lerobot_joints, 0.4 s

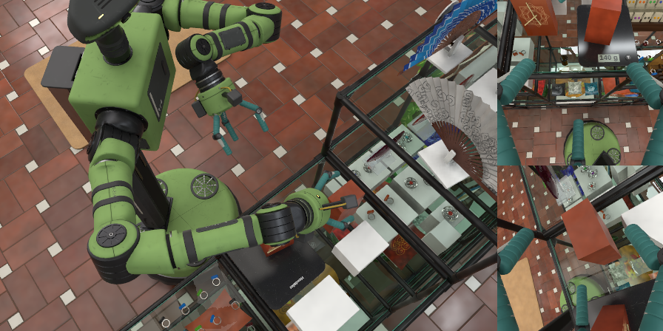R joints -34 119 36 95 -41 44 -35, 568 -269 165, 53 53 -67, 71 -71 0, 102. L joints 87 1 -61 126 -126 98 94, 360 -156 181, 53 -59 -61, -44 -80 39, 102. Torso joints 880. Camera 445 -636 1077, -7 42 -90, 99 11 -3
{"right_j1.pos": -33.7, "right_j2.pos": 119.2, "right_j3.pos": 36.5, "right_j4.pos": 95.2, "right_j5.pos": -41.2, "right_j6.pos": 44.0, "right_j7.pos": -34.6, "right_grip.pos": 100, "left_j1.pos": 86.9, "left_j2.pos": 0.6, "left_j3.pos": -60.6, "left_j4.pos": 126.0, "left_j5.pos": -126.0, "left_j6.pos": 97.9, "left_j7.pos": 93.8, "left_grip.pos": 100, "t1.pos": 879.7}

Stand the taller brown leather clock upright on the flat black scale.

{"right_j1.pos": -41.3, "right_j2.pos": 122.4, "right_j3.pos": 37.2, "right_j4.pos": 95.3, "right_j5.pos": -40.3, "right_j6.pos": 36.3, "right_j7.pos": -36.1, "right_grip.pos": 100, "left_j1.pos": 86.8, "left_j2.pos": 0.7, "left_j3.pos": -60.6, "left_j4.pos": 126.0, "left_j5.pos": -126.0, "left_j6.pos": 97.8, "left_j7.pos": 93.7, "left_grip.pos": 100, "t1.pos": 879.7}
